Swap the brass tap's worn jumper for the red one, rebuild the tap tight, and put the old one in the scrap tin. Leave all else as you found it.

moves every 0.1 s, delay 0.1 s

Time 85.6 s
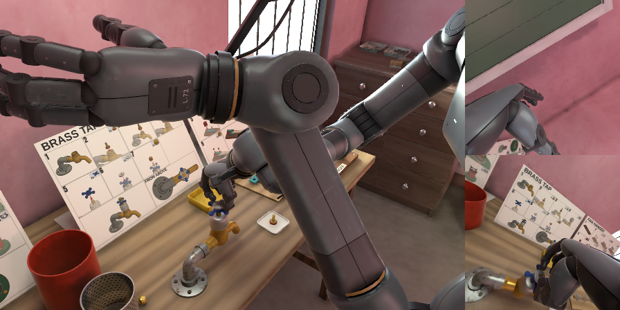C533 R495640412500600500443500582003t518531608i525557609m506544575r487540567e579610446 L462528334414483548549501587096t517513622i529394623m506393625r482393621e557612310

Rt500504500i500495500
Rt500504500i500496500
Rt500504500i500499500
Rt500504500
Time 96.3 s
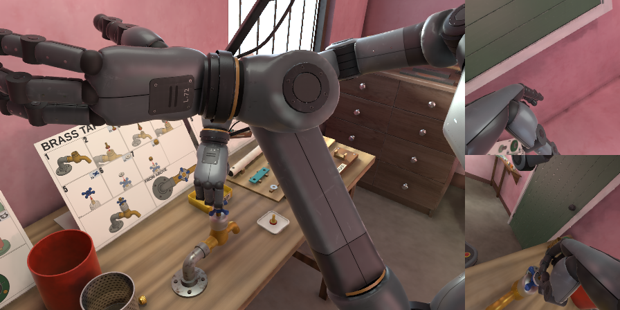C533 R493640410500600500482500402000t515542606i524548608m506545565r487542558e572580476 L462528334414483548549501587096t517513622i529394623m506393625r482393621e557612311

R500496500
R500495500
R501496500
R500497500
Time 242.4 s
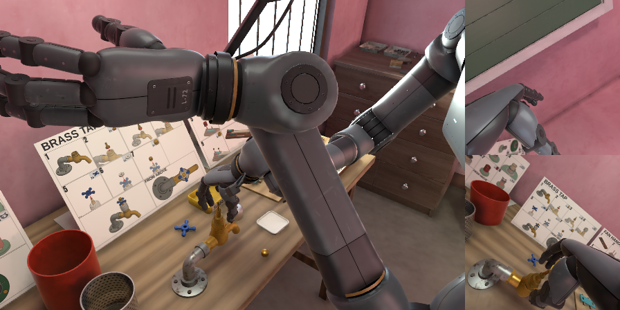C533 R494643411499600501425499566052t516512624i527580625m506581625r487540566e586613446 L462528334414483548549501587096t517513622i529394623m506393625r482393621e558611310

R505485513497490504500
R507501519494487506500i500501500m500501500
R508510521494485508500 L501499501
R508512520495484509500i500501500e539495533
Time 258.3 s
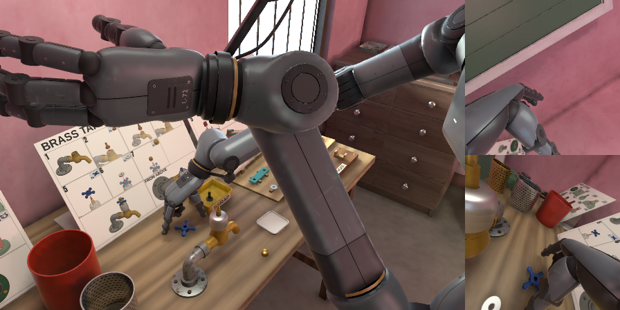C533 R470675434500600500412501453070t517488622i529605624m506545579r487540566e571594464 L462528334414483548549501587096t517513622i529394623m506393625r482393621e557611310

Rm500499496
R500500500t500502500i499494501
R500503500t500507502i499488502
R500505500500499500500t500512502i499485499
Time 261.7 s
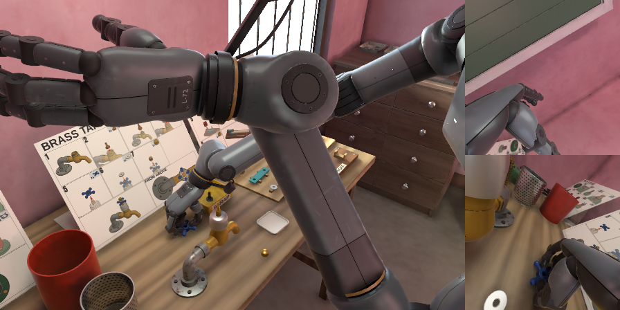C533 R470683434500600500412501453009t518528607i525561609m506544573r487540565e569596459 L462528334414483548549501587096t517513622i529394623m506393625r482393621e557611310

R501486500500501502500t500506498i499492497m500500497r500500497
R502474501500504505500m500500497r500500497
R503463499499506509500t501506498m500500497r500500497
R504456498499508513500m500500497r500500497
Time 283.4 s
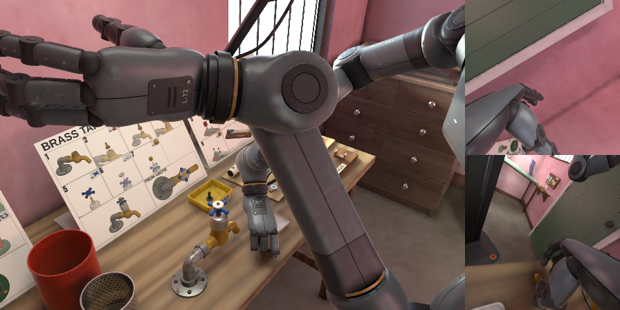C533 R522678412501600492513492401015t517525608i526568609m506544575r487540567e580586478 L462528334414483548549501587096t517513622i529394623m506393625r482393621e557611310

hold
R500504500
R501509500
R501511500
R500510500t500503499i500498500
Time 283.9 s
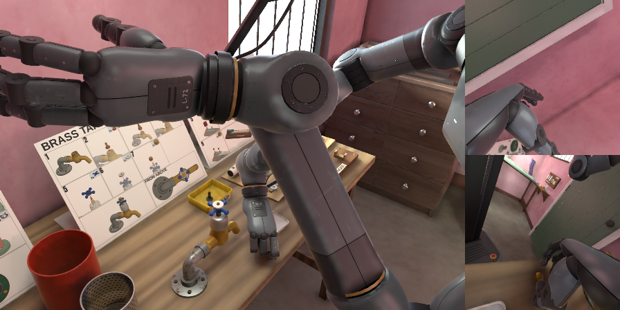C533 R522680412501600492513492401015t517525608i526568609m506544575r487540567e580588477 L462528334414483548549501587096t517513622i529394623m506393625r482393621e557611310

R500506499t500505499i500495500
Rt500505500
R500500500i500495500
Ri500495500
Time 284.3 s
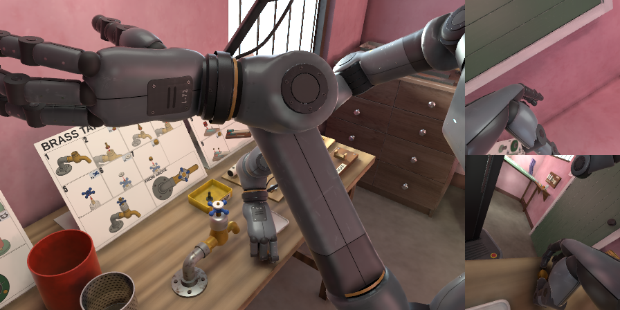C533 R522682412501600492512492401008t517529607i525564609m506544575r487540567e580589476 L462528334414483548549501587096t517513622i529394623m506393625r482393621e557611310

Rt500501500i500495500
Rt500502500i500500501
Rt500499499i500499499r500500499
Rt501501498i500498498m500500497r500500497
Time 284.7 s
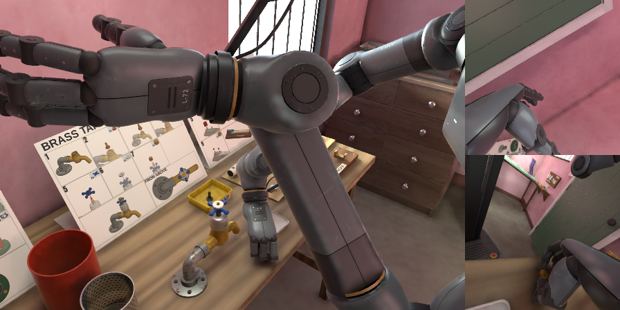C533 R522682412501600492512492401005t517530608i525561609m506544575r487540567e580589476 L462528334414483548549501587096t517513622i529394623m506393625r482393621e557611310

Ri500497498
Rt501503499i500496499m500500497r500500497
R500499500m500500497r500500497
R500494500t500504500m500500497r500500497
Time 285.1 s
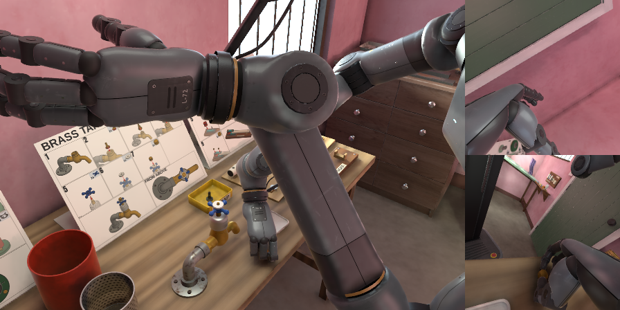C533 R522682412501600492512492401005t518530607i525560608m506544572r487541564e580589476 L462528334414483548549501587096t517513622i529394623m506393625r482393621e557611310

R500487500500499502500i500496498m500500497r500500497
R500478500499496505500t500505499m500500497r500500497e503486511
R501472500499492509500i500495498m500500497e505483514
R500469501500490512500t501505498m500500497r500501498e507482515
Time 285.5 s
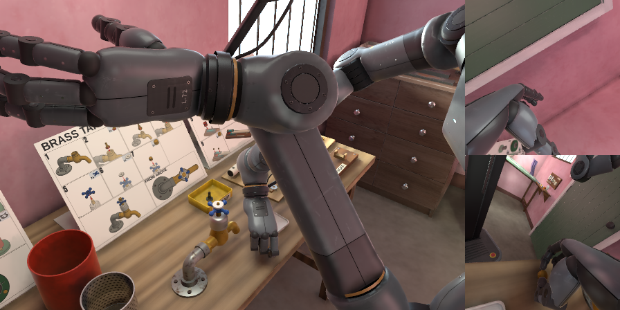C533 R522675412496600491517492402005t517530608i525559609m506544568r487541559e581584480 L462528334414483548549501587096t517513622i529394623m506393625r482393621e558611310

R500469500500489512500m500500497r500501498
R497467500500488512500
R495467500501487511500m500501498r500501499
R492465499503485509500t501506498i499494497r500501499
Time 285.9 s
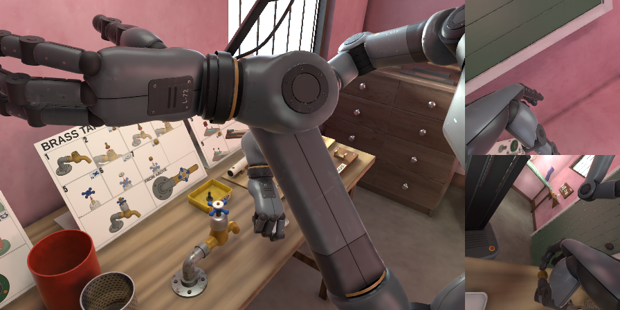C533 R521661412480597489535497406005t517531608i525559609m506544564r487542557e584577486 L462528334414483549549501587096t517513622i529394623m506393625r482393621e558611310

R489463499504484506500
R484464500504484501500
R479466500505484497500e470486488
R475470499505485492500t502506498
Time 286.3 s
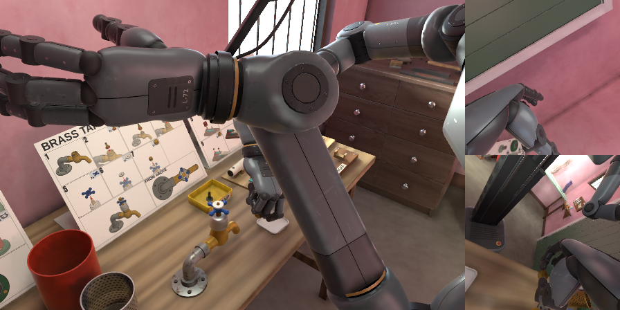C533 R515646412476596489556504417005t516531608i525559609m506545563r486542557e576570484 L462528334414483548549501587096t517513622i529394623m506393625r482393621e557612310

R472476499505487489500
R470482498504488487500
R469488498504488487500
R469495498503489488500
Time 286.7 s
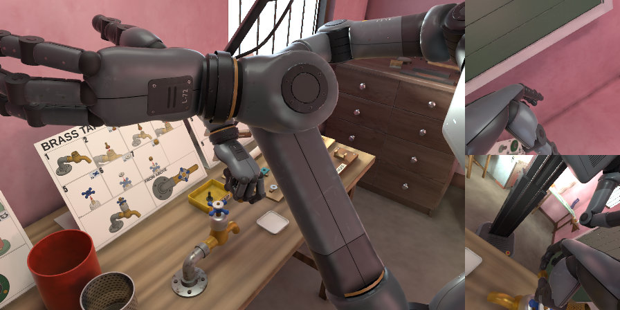C533 R503636411493599492571499430005t517531608i525559609m506545563r486542557e559569468 L462528334414483548549501587096t517513622i529394623m506393625r482393621e557612310

R472501498502491490500
R483506499502495494500
R493507500502498498500
R499506501501499500500
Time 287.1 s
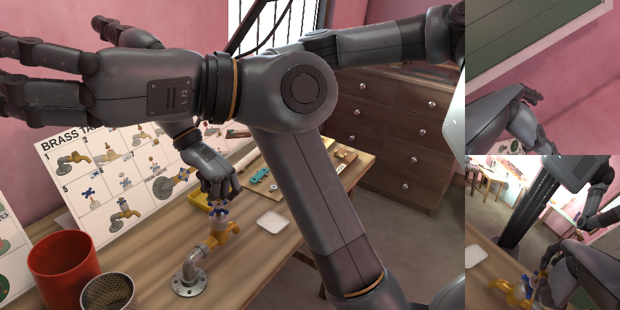C533 R494637410507600494578491438005t517531608i525559609m506545563r486542557e549569452 L462528333414483548549501587096t517513622i529394623m506393625r482393621e557612310

hold
hold
hold
R499501499
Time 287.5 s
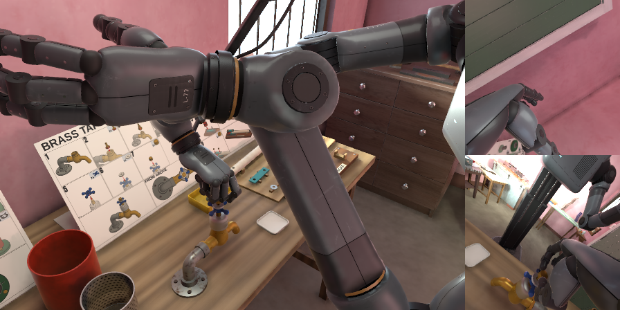C533 R494638411507600495579491439005t517531608i525559609m506545563r486542557e549569452 L462528334414483549549501587096t517513622i529394623m506393625r482393621e557612310

hold
hold
hold
R501500501
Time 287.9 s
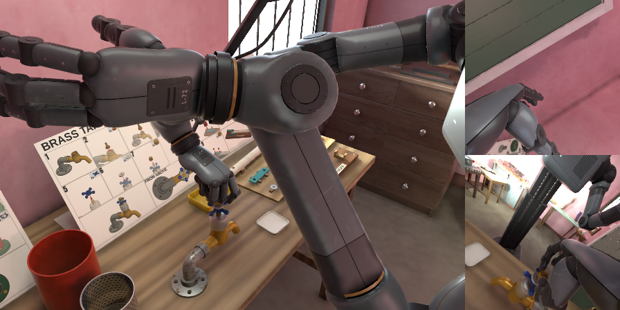C533 R494638411507600495579491439005t517531608i525559609m506545563r486542557e549570451 L462528333414483549549501587096t517513622i529394623m506393625r482393621e557612310

hold
R500500501
R500500501
R500501500
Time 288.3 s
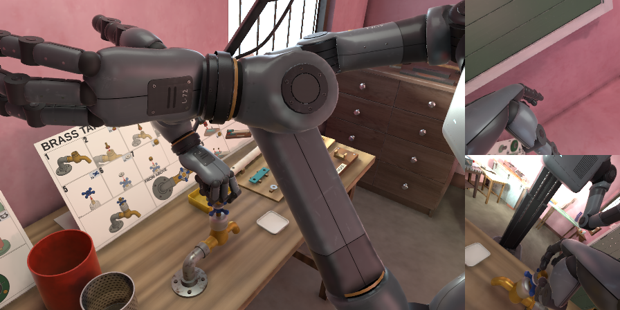C533 R494638411507600495579492439005t517531608i525559609m506545563r486542557e549570452 L462528334414483548549501587096t517513622i529394623m506393625r482393621e557612310

R500503500
R501504500
R500503500i500493496
R500500500
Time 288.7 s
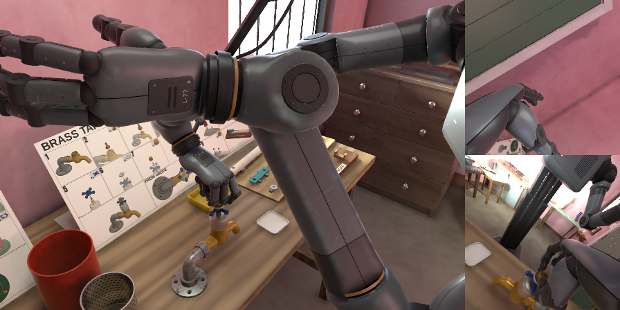C533 R494639411507600495579492439005t517531608i525559609m506545563r486542557e549570451 L462528334414483548549501587096t517513622i529394623m506393625r482393621e557612310

hold
hold
hold
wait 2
R500500499503503503500
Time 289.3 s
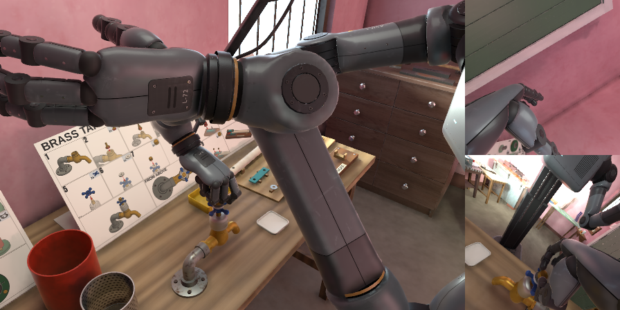C533 R494639411507600495579492439005t517531608i525559609m506545563r486542557e549570451 L462528333414483548549501587096t517513622i529394623m506393625r482393621e557612310

R501500499506509506500
R501500499505525505500
R501500499502541502500
R500500500500549500500e531500542
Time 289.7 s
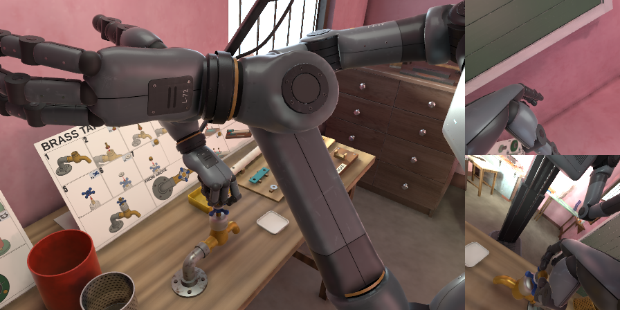C533 R494639411500600501560501420005t517530608i525558609m506545563r486542557e556570464 L462528333414483549549501587096t517513622i529394623m506393625r482393621e557612310

R500500500499550500500
R500500500499551500500
R500500500499550500500
R501501501500546500500e525489524
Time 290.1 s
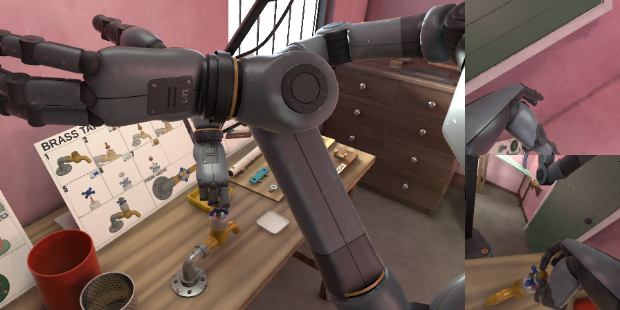C533 R494639411500600501499501400005t517530608i525558609m506545563r486542557e566570476 L462528334414483549549501587096t517513622i529394623m506393625r482393621e557612310

R501501500500542500500e523496518
R501501499499541500500e526521510
R501500499499542501500e527537503
R501500500500544501500
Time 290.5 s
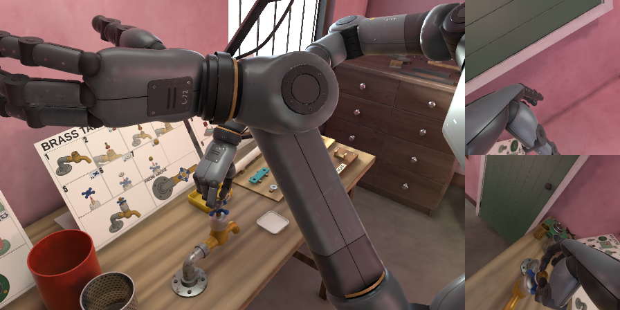C533 R494639411501600500438501421004t516531608i525558609m506545563r486542557e576571484 L462528333414483549549501587096t517513622i529394623m506393625r482393621e557612310

R500500500501548501500t503506498i500494497
R498500501501550500500
R498501502500551500500
R498501503501551500500t500505498i500495498
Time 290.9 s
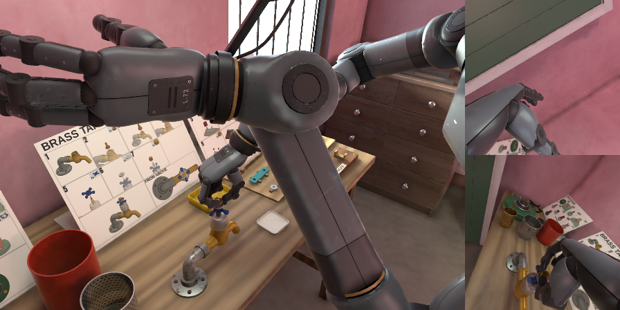C533 R495639410501600500402501479000t518534607i525555608m506545563r486542557e583587480 L462528333414483548549501587096t517513622i529394623m506393625r482393621e557612310

R498501504501551500500
R499501504501551500500t500505498e480519463
R501501505501551500500t500506498i499495498e477512462 L500500503
R502501505501544499500e481510464
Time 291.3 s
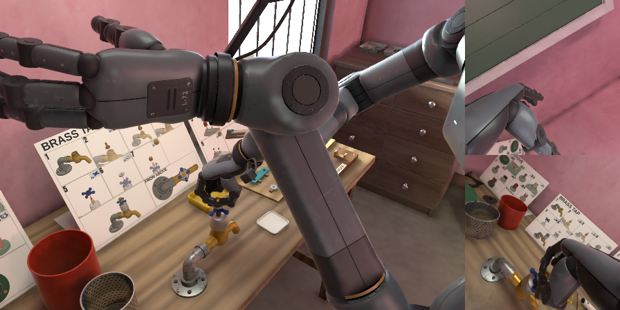C533 R494639410500600500420500560000t517534607i525554608m506545563r486542557e575600460 L462528333414483548549501587096t517513622i529394623m506393625r482393621e557612310

R503501505500525499500
R504502505500508499500t501506497
Rt502507497i500495498
L503498503
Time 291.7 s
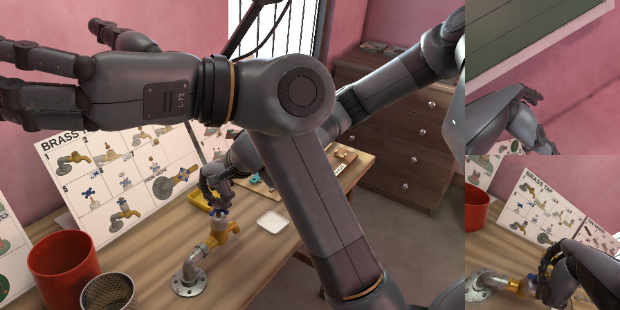C533 R493639410500600500443500582000t517534608i524553607m506545563r486542557e572601454 L462528333414483548549501587096t517513622i529394623m506393625r482393621e557612310

R504502504
R504500504
R504499504
L503498501
L503498501
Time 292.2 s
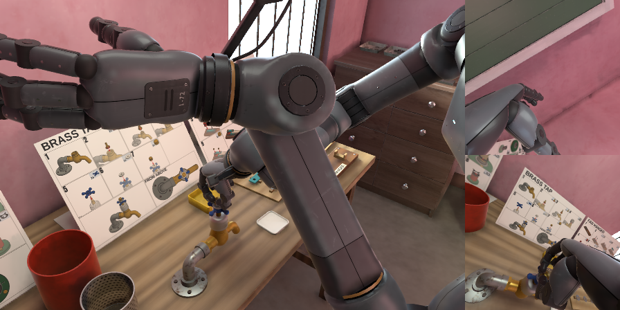C533 R493639410500600500443500582000t517534608i524552608m506545563r486542557e572601454 L462528333414483548549501587096t517513622i529394623m506393625r482393621e557612310

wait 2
R504501504
R504502504t501503498i500502499m500499503r500499503
R505503506t500495501i501510501m500498507r500497506
R506504507500496500500t500491500i501515501m500501508r500499506
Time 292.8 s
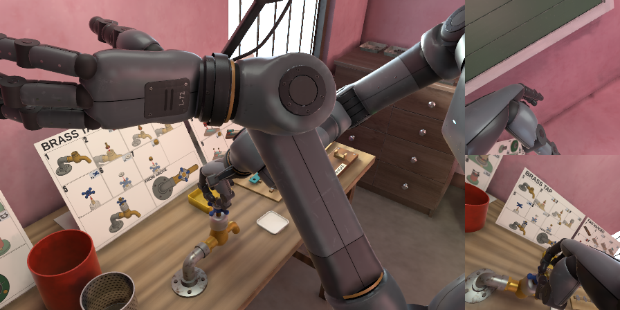C533 R493639410500600500443500582000t517534608i525553607m506545565r487542558e572601454 L462528333414483548549501587096t517513622i529394623m506393625r482393621e557612310

R505504507500477500500t500490501i502515502m500499508r500499506
R503503505500456500500i501511501m500500505r500500505e519484543
R500500501500446500500t500498499i500503500e519475548
R499500498499443500500
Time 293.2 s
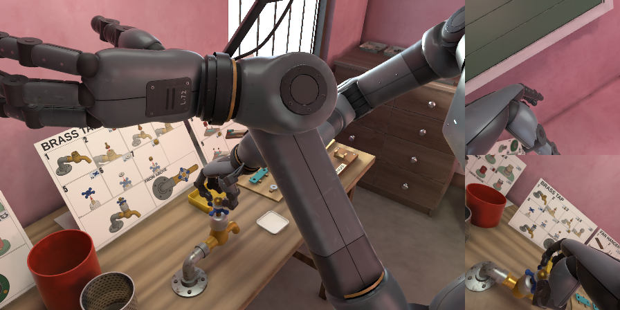C533 R494640413500600501414499552015t517525609i526569609m506544574r487540566e578596469 L462527334414483549549501587096t517513622i529394623m506393625r482393621e557612310

R499500496499443500500i500498500 L499501497
R499499496499443500500
R500499497499445500500
R500499499499447500500
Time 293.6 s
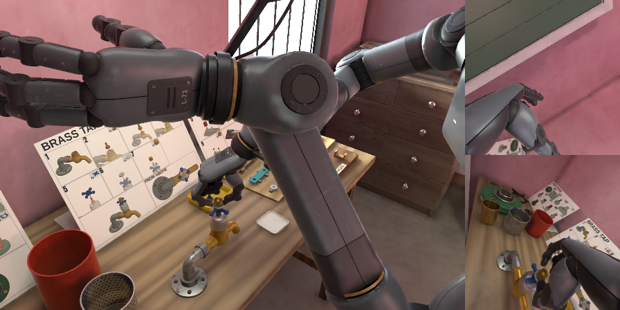C533 R494640412501600501402501482014t517525607i526568609m506544574r487540567e582586480 L462528333414483549549501587096t517513622i529394623m506393625r482393621e557612310

R500499500499452500500
R498498500498457500500
R499499499498458500500 L499500500
R499498498499457501500
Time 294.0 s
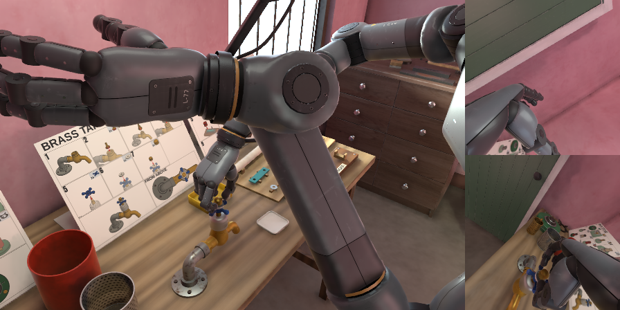C533 R494640412501600502438502422014t517525607i526567609m506544574r487540567e576571483 L462528333414483548549501587096t517513622i529394623m506393625r482393621e557612310

R500498498499456500500
R500498497499452500500
R500498496499448500500
R501499497499445500500t500504500i499495500
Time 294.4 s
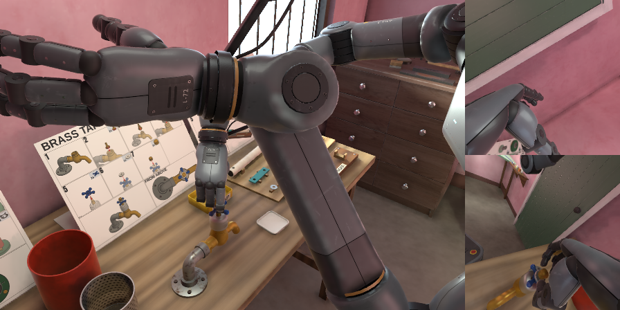C533 R494640411499600501509501400014t517525607i526567609m506544574r487540567e563571472 L462528334414483548549501587096t517513622i529394623m506393625r482393621e557612310

R501499497499444500500e464497455
R501499497500444500500t500504500i499495500
R501498498501444500500i499495500
R502499498500458499500t500497500i500495500
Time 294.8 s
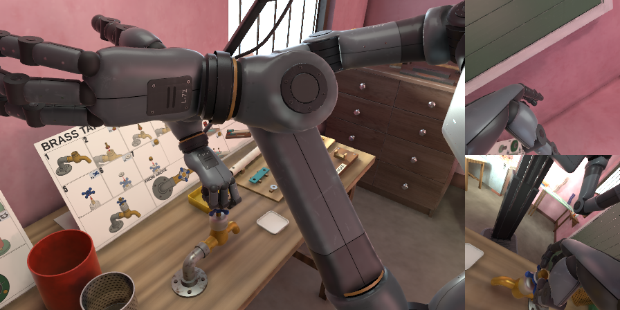C533 R494640411499600500579501438008t517528608i525562609m506544574r487540567e550570453 L462528334414483548549501587096t517513622i529394623m506393625r482393621e557612310

R501499498500480499500t500497500i500495500
Ri500495500
Rt500501500i500499500
Rt500504499i500498498m500500499r500500499
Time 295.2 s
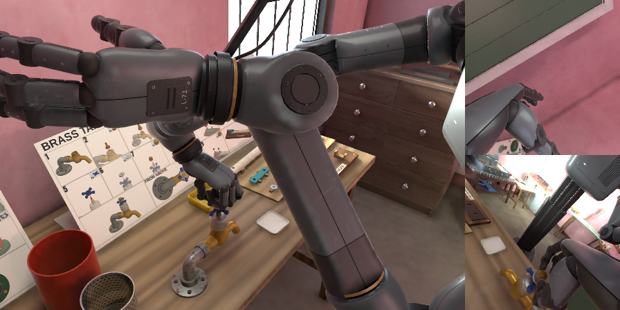C533 R495640410500600500593500462008t517526608i525557610m506544574r487540567e548570448 L462528333414483548549501587096t517513622i529394623m506393625r482393621e557612310

R499500499500514500500t501505499i500497498m500500497r500500497e505498511
R498500499500536500500t501505499i500496498
R498500500500551500500m500500497r500500497e523503542
R499500501499555500500t500504498i499494497m500500497r500500497
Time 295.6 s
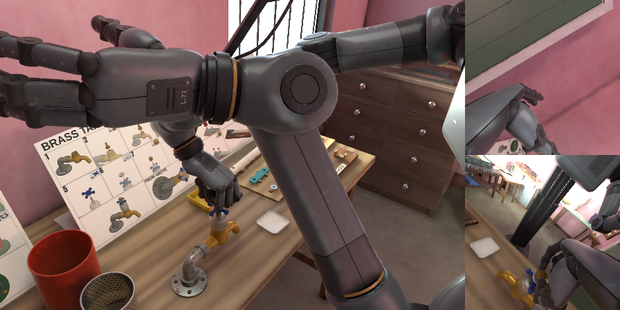C533 R494640410500600501574501433006t518529608i525558609m506544572r487540564e553570459 L462528333414483549549501587096t517513622i529394623m506393625r482393621e557612310

R499500501499555500500t500505498i499493496m500500497r500500497
R499500501499555500500t501506498i499492496m500500497r500500497e536498543
R499500501499553501500t502506497i499491495m500500497r500500497
R500500502500549501500t502507497i499490494m500500497
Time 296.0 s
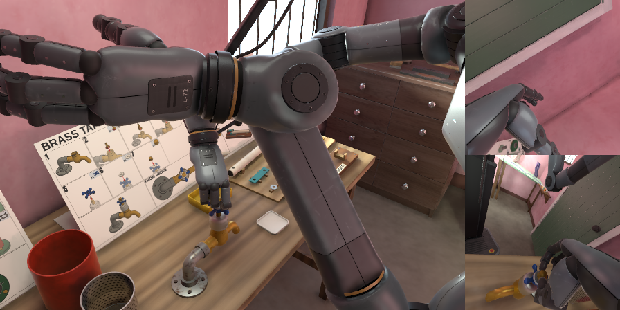C533 R494640411501600501512501401005t516529607i525558609m506544569r487540561e563571473 L462528334414483549549501587096t517513622i529394623m506393625r482393621e557612310

R500500502500545500500t502508497m500500497r500501498
R501501501499542500500m500500497e524505515
R501500500499541501500m500501498r500501499e528528508
R501500500499542501500e530547498
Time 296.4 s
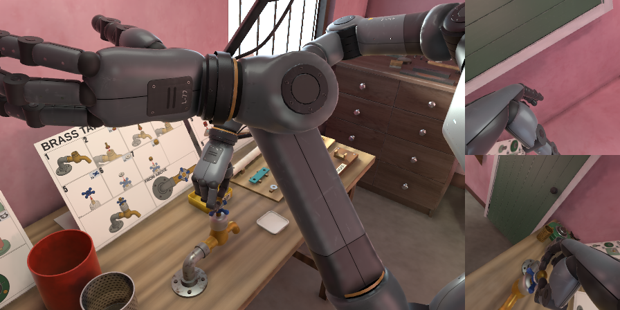C533 R493640411501600500440501420005t516530607i525558610m506544564r487541558e577573483 L462528333414483548549501587096t517513622i529394623m506393625r482393621e557612310

R502500501500546500500r500501499e525550489
R502500501501550500500
R502500501501553500500
R502500501501555501500
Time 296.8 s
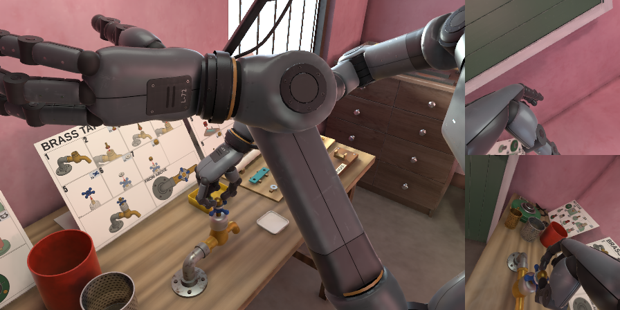C533 R493640412501600500405501469005t516530607i525558610m506545564r487542557e584588479 L462528334414483549549501587096t517513622i529394623m506393625r482393621e557612310

R502500500501556500500
R503500500501555500500t502504498i499493496e482526456
R503500500501556499500t500501499i500498499
R503500499501542499500t500499500i500501500
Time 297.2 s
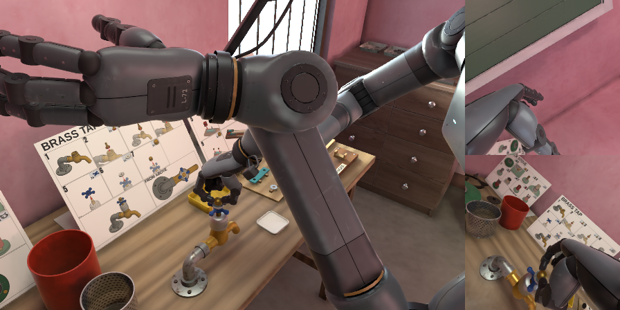C533 R494640412500600499412500548005t516530607i525558610m506545564r487542557e581602464 L462528334414483548549501587096t517513622i529394623m506393625r482393621e557612310

R501500499502501500500t499498500i500502500e498499499
R500501500502463500500t500497500i500502500e512486534
R501500502501447500500t500497500i500502500
R501500501500444500500t501494500i501508499m500499504r500499504
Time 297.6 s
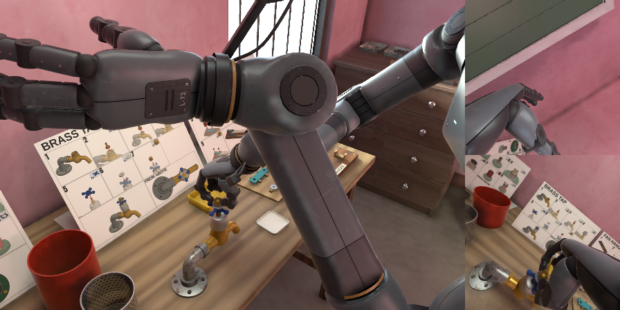C533 R494640412500600500412500547009t516528607i525561610m506545564r487542557e582600466 L462528333414483549549501587096t517513622i529394623m506393625r482393621e557612310

R499500499500443500500t501497500m500500506r500499505e512468540
R499499498500444500500t501499500m500500506r500499505
R499499499500445501500i500501500m500500506r500499505
R499500499500447501500m500499505r500499505
